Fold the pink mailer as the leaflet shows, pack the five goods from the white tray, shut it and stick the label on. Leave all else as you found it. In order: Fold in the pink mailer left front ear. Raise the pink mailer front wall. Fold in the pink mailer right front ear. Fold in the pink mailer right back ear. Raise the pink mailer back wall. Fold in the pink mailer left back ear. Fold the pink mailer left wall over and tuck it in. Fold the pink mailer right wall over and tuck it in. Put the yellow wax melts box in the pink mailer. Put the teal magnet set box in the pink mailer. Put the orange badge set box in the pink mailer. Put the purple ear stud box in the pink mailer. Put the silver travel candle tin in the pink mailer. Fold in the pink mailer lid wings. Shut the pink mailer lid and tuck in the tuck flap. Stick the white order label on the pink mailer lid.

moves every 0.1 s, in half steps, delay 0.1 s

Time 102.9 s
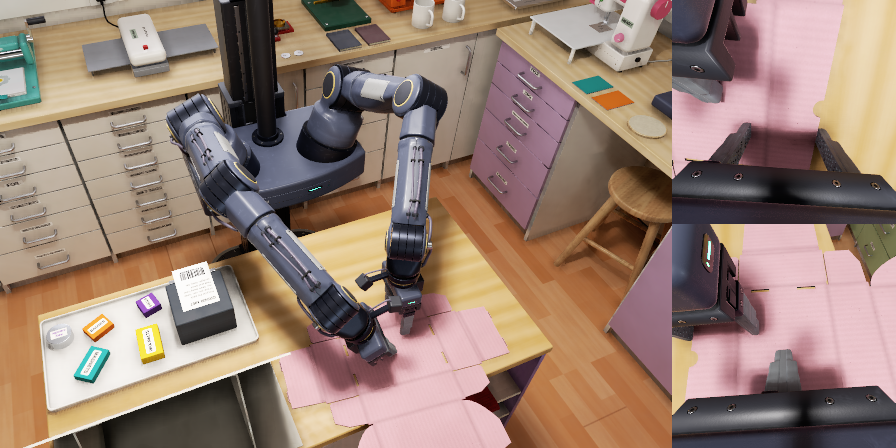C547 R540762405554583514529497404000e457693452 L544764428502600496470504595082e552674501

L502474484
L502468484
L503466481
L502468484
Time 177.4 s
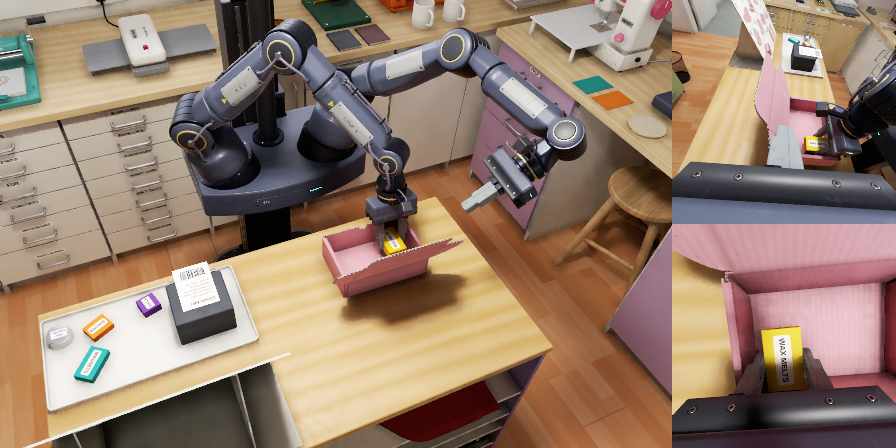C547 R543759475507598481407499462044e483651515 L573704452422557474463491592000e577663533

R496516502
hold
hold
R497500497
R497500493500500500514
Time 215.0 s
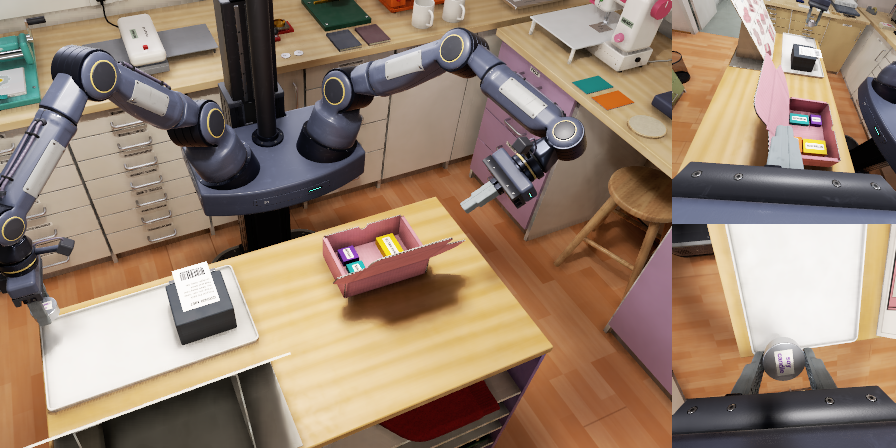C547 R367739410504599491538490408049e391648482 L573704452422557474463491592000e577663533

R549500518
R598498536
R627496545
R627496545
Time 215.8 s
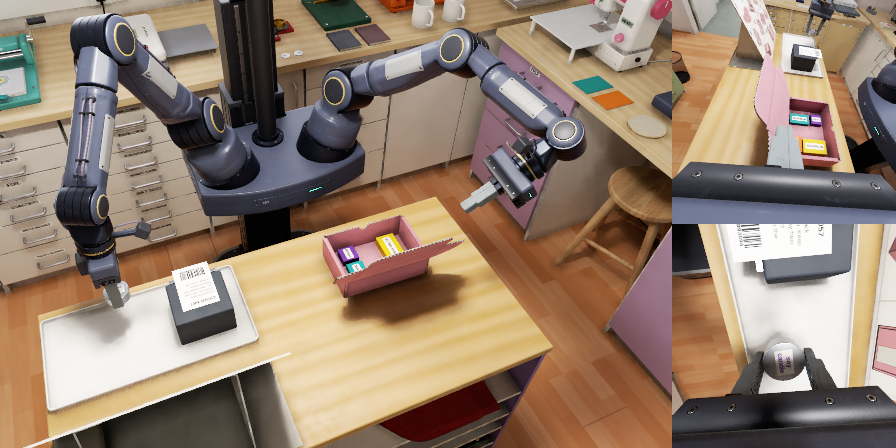C547 R402739422504599490538490408049e400638493 L573704452422557474463491592000e577663533

R623498542
R623498542
R621498543
R622498545
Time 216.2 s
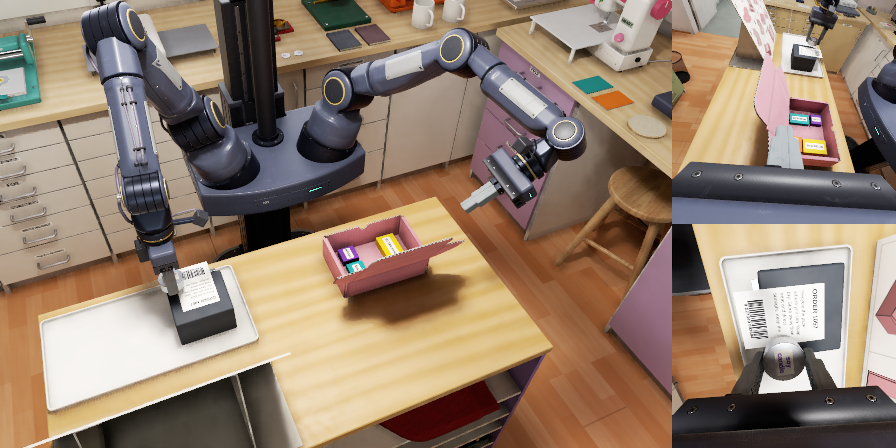C547 R428739430503599490538490408049e404635496 L573704452422557474463491592000e577663533

R621498543e543494488
R621498543e549496483
R624498544
R621500543
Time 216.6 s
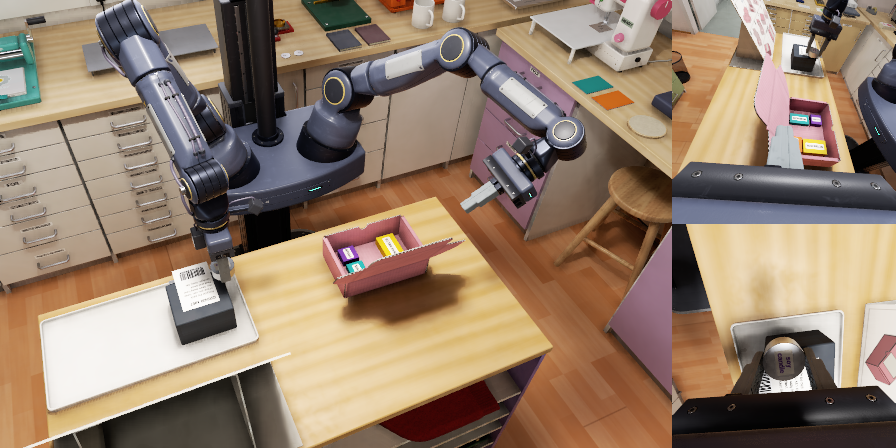C547 R453739439503599491538490408049e412634494 L573703452422557474463491592000e577663533

R623498542
R621498543
R623500542
R619502542
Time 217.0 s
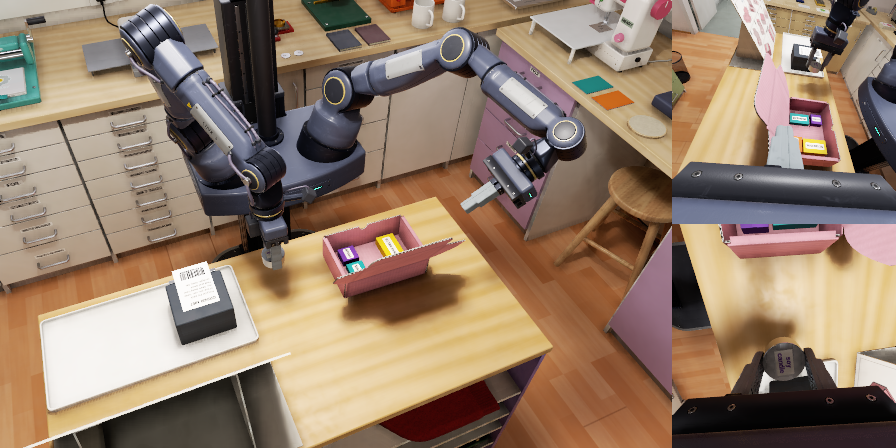C547 R479739448503600491538490408049e425635490 L573704452422557474463491592000e577663533

R616504541
R609506540499500498500
R604506538
R608508538
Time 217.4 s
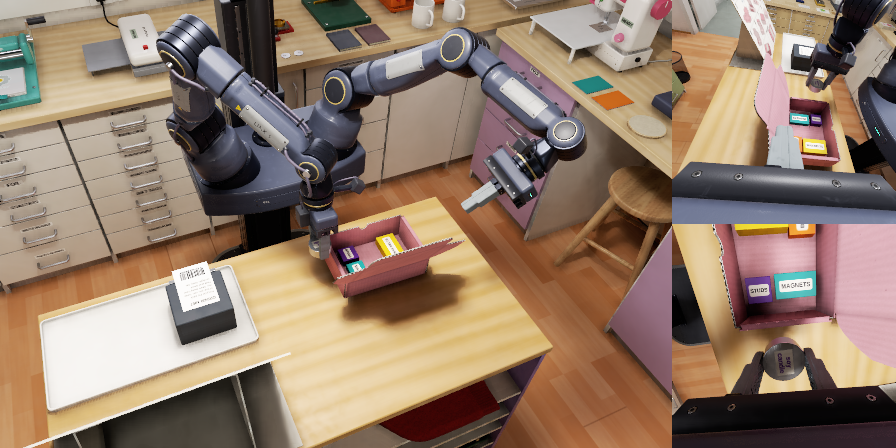C547 R503740456503600491538490408049e441638488 L573704452422557474463491592000e577663534

R611508539
R601514537
R577536527
R544562516
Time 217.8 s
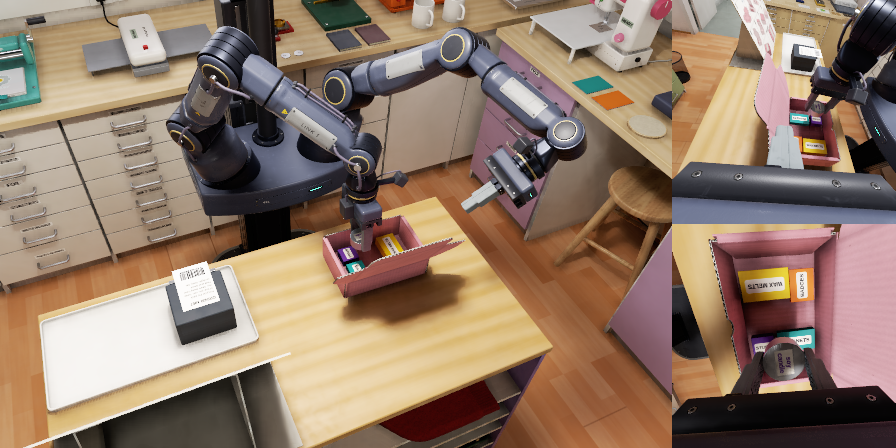C547 R526742464503600491538490408049e459644488 L573704452422557474463491592000e577663534

R518582505
R503586503
R496566502
R496536502
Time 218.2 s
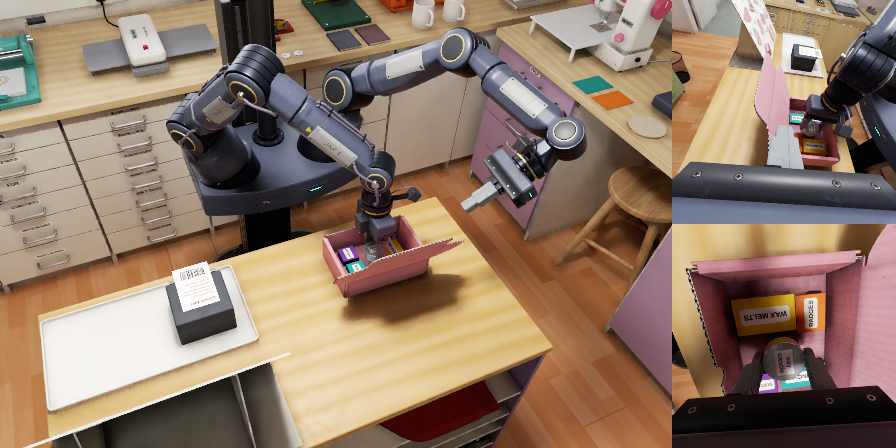C547 R532758466503600491538490408049e469652487 L573704452422557474463491592000e577663534

R496516502
hold
hold
R497500499500500500514
R497500499500500500513
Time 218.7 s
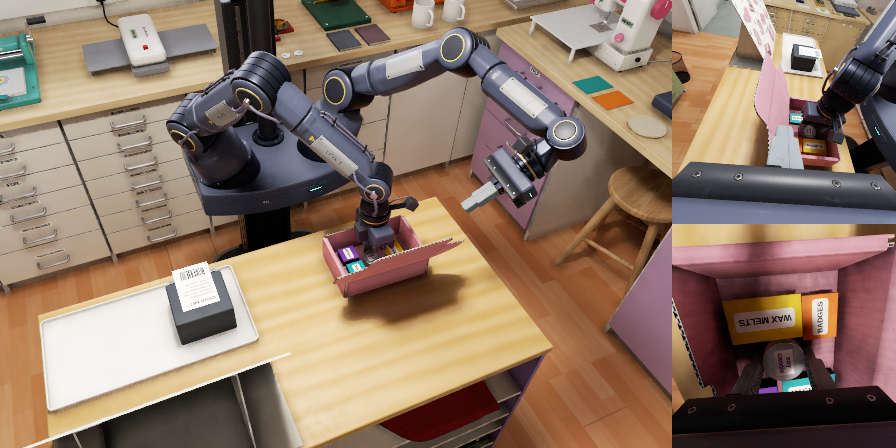C547 R532763466504599491538490408049e471654486 L573704452422557474463491592000e577663534

hold
hold
hold
hold
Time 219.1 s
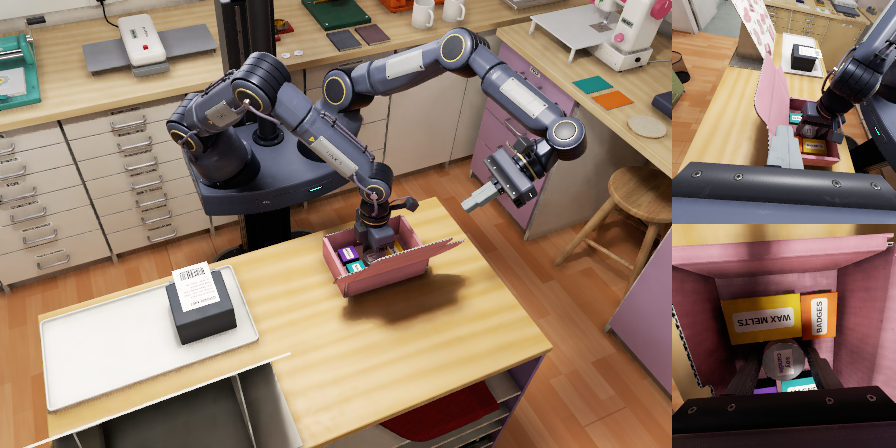C547 R532763466504599491538490408062e471654486 L573704452422557474463491592000e577663534

R497494503
R497466503
R498434501
R497406499
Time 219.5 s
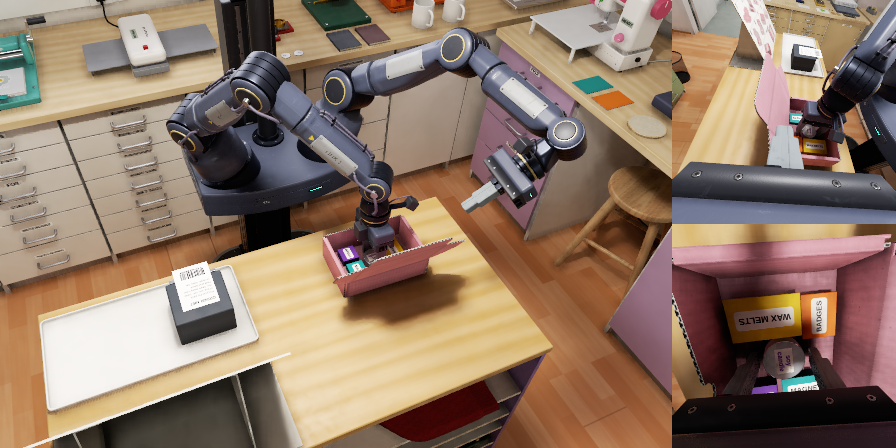C547 R532761466504600491538490408062e470653486 L573704452422557474463491592000e577663534

R489400496505500496493
R470408480518502486500
R447426464533504475485
R432440453543504468500
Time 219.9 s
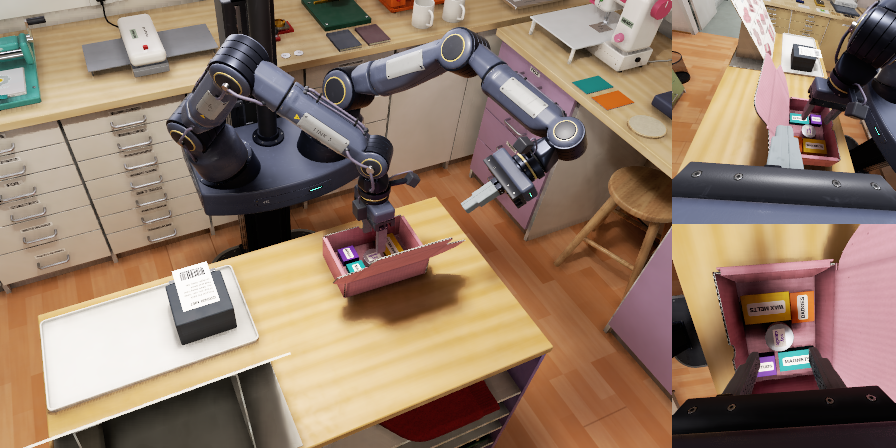C547 R530742464508600496537493407062e459646486 L573704452422557474463491593000e577663534

R428446450546504465482
R429448448546504465500
R432450440548506464497
R449458428548508466500
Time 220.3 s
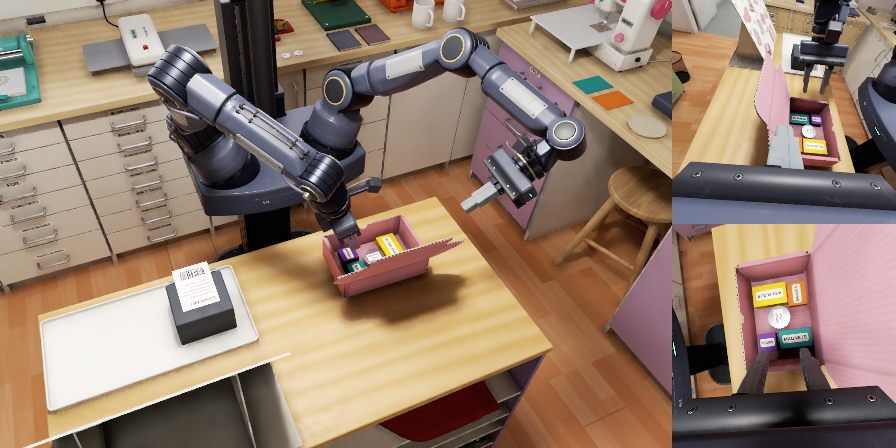C547 R516730454531592525535513407040e434646474 L573704452422557474463491592000e577663534

R469466413550510470500
R492476401548512475500
R507486396545514478500
R515492404540514482500
